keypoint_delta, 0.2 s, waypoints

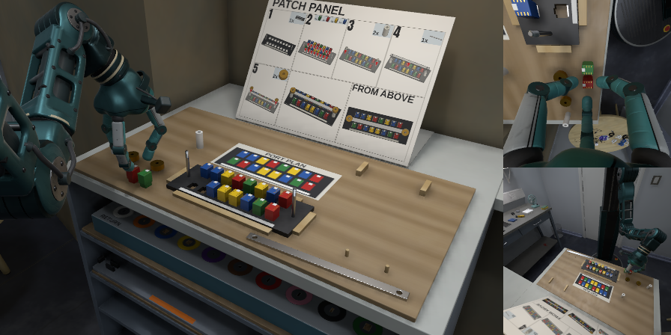R -214 401 721, 0 100 0, -90 0 -44, 33, tips 0 -25 153, 22 13 153, -21 12 152. Base. Camera 464, 0 51 86, 100 0 0

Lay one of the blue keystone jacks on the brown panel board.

R534473488496500497504500501t500500500i500500500m499500500
